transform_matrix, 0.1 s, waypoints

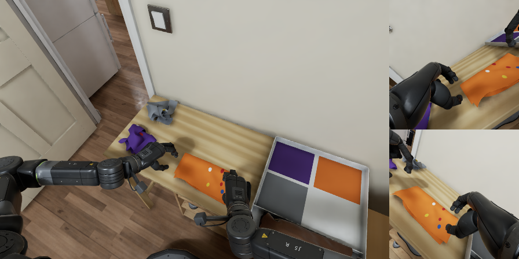R 441 -65 923, 28 25 -93, 90 28 35, 37, tips 15 21 125, 23 72 125, 6 73 125, -10 40 66, -21 39 59. L 443 159 920, 36 -26 -89, -91 13 -40, 37, tips 15 -21 124, 24 -72 126, 6 -73 125, -10 -41 66, -21 -39 60. Base. Camera 182 -123 1613, 50 31 -81, 47 -88 -5
right matrix: -0.345 0.895 0.282 0.441 0.927 0.279 0.250 -0.065 0.145 0.348 -0.926 0.923; gripper: 0.037; thumb: 0.015 0.021 0.125; index: 0.023 0.072 0.125; middle: 0.006 0.073 0.125; ring: -0.010 0.040 0.066; little: -0.021 0.039 0.059
left matrix: -0.220 -0.905 0.363 0.443 -0.957 0.128 -0.261 0.159 0.190 -0.405 -0.894 0.920; gripper: 0.037; thumb: 0.015 -0.021 0.124; index: 0.024 -0.072 0.126; middle: 0.006 -0.073 0.125; ring: -0.010 -0.041 0.066; little: -0.021 -0.039 0.060
base: 0.000 0.000 0.000

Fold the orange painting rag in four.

right matrix: -0.457 0.866 0.202 0.450 0.879 0.406 0.250 -0.059 0.135 0.292 -0.947 0.933; middle: 0.007 0.074 0.125; ring: -0.010 0.041 0.065
left matrix: -0.223 -0.907 0.356 0.451 -0.956 0.133 -0.260 0.170 0.189 -0.399 -0.897 0.931; index: 0.024 -0.073 0.126; ring: -0.010 -0.041 0.065
